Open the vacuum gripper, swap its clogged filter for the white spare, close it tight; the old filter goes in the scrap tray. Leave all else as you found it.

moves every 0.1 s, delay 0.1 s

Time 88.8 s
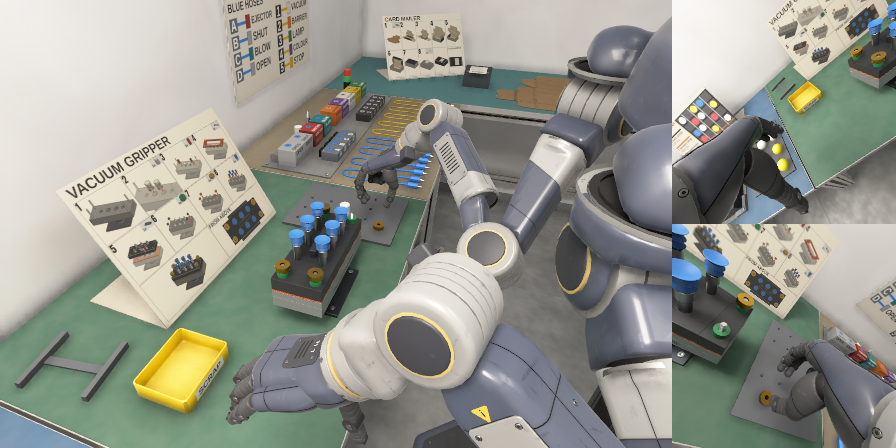C535 R523627457500600500412500547036t515521625i524573625m506572626r490540566l478539560e562607380 L493604312500600500592500461096t515512623i521394624m504394625r487393622l472396602e562593254

R482479488500514500500
R477484485500515500500
R476485485500515500500e502484483
R476485485500515500500
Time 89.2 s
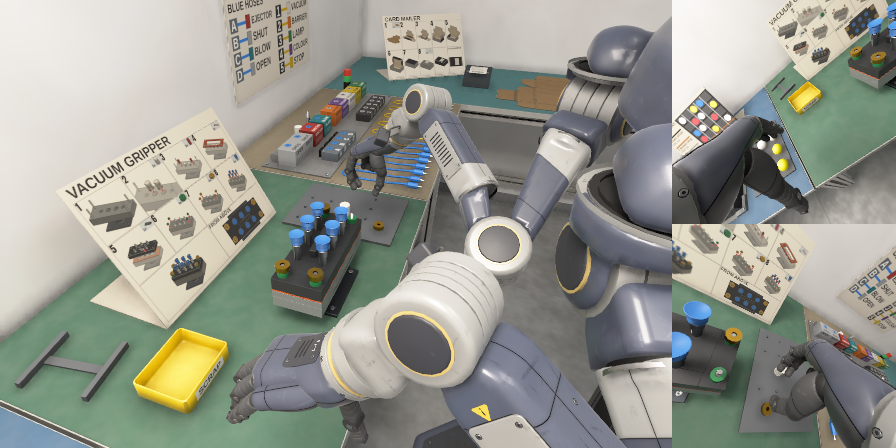C535 R515617452500600500424500565036t515521625i524573625m506572626r490540566l478539560e561600374 L493603312500600500592500461096t515512623i521394624m504394625r487393622l472396602e562593254

R476484485500515500500
R478489486500514500500
R482496487500511500500
R485501487500509501500
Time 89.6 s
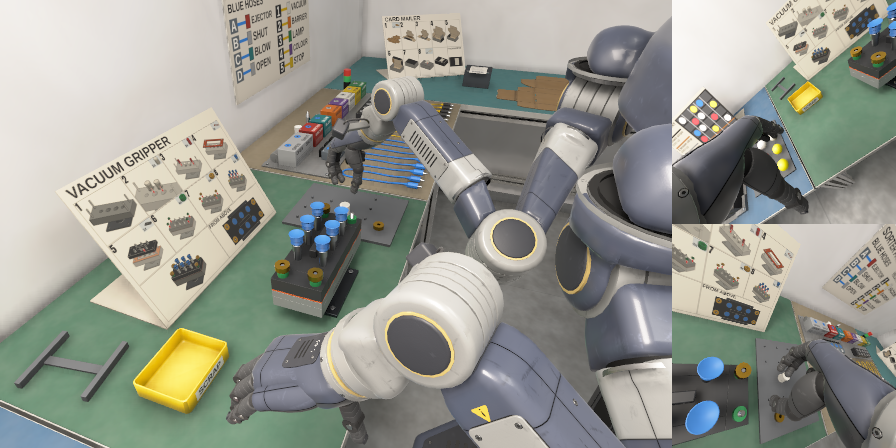C535 R504611445501600500440500580036t515521625i524573625m506572626r490540566l478539560e561594369 L493604312500600500592500461096t515512623i521394624m504394625r487393622l472396602e562593254

R486503488500509501500
R486503488500509500500
R486502488500509500500
R489502491500507500500
